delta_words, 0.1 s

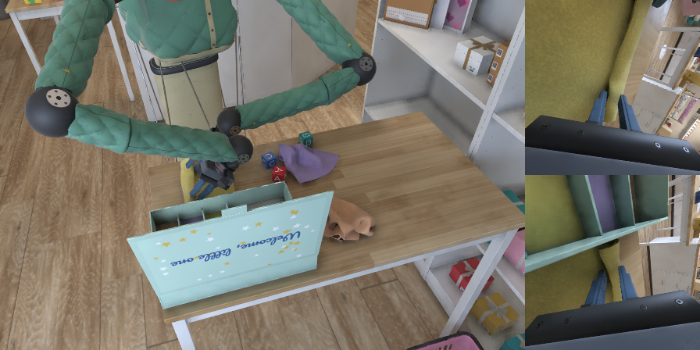R -247 930 908, -68 71 -19, -68 -71 -19, 22. L -279 932 1048, -68 71 -19, -68 -70 -19, 22. Base. Camera 962, -3 68 73, 100 4 0

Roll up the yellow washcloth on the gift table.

R right 4 up 2 away 1 tipright 1 L right 4 up 2 away 1 tipaway 0 B500500500
